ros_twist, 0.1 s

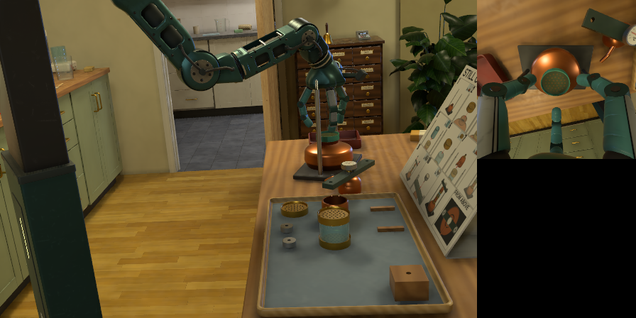R 581 -104 129, 0 0 -100, -99 -10 0, 76, tips 0 -46 152, 40 23 152, -40 23 152. Base. Camera -284 -1184 484, 46 83 -30, 86 -50 -9

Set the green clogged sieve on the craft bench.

twist: {linear: {x: 0.000, y: 0.001, z: -0.020}, angular: {x: 0.00, y: 0.00, z: 0.00}}
gripper: {position: 0.062}
thumb: {thumb_x: 0.000, thumb_y: 0.060, thumb_z: -0.010}
index: {index_x: -0.070, index_y: -0.040, index_z: -0.010}
middle: {middle_x: 0.070, middle_y: -0.040, middle_z: -0.010}
cmd_vel: {linear: {x: 0.000, y: 0.000}, angular: {z: 0.00}}
